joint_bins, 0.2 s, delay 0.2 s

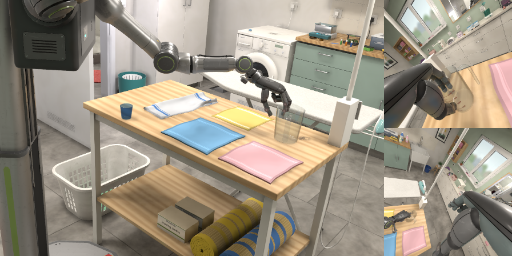R joints 118 4 40 12 -117 30, 708 70 1697, 0 0 -100, 100 0 0, 114, tips 18 -13 147, 25 124 148, 5 125 149, -15 125 145, -33 123 122. L joints 43 15 51 36 -44 -26, 887 258 980, 26 -9 -96, -90 33 -27, 36, tips 18 -29 148, 28 -82 149, 7 -83 149, -12 -48 79, -26 -46 71. Torso joints 928. Camera 369 -1371 1618, 9 91 -41, 100 -7 7

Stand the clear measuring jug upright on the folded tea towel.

128 128 128 128 128 128 255 128 128 128 128 128 128 128 128 128 128 128 128 128 128 128 128 128 128 128 128 128 54 128 127 128 128 130 128 128 130 128 128 128 128 128 128 128 128
